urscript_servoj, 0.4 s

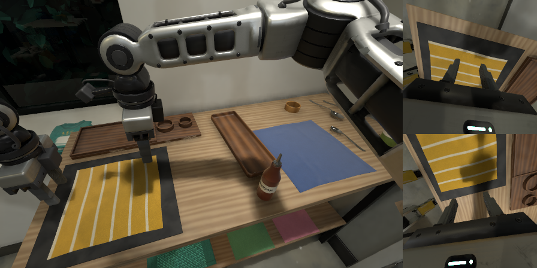R joints 108 15 -101 92 105 -80 -12, 436 1 958, 5 5 -100, 100 -6 5, 60. L joints 100 49 -107 102 -86 79 -40, 447 222 876, 0 0 -100, 100 -4 0, 46. Torso joints 356. Base. Camera 120 -27 1239, 73 -24 -64, -31 -95 0
servoj([1.8770, 0.2602, -1.7640, 1.6071, 1.8240, -1.3918, -0.2070]) # right
rq_move(116) # right
servoj([1.7382, 0.8508, -1.8730, 1.7889, -1.4993, 1.3775, -0.6935]) # left
rq_move(148) # left
set_torso([0.356])
set_base([0.000, 0.000, 0.0000])

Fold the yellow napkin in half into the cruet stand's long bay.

servoj([1.7835, 0.2015, -1.8095, 1.5443, 1.7840, -1.3805, -0.2335]) # right
rq_move(149) # right
servoj([1.7056, 0.8459, -1.8835, 1.7781, -1.5249, 1.3471, -0.6953]) # left
set_base([0.000, 0.000, 0.0001])
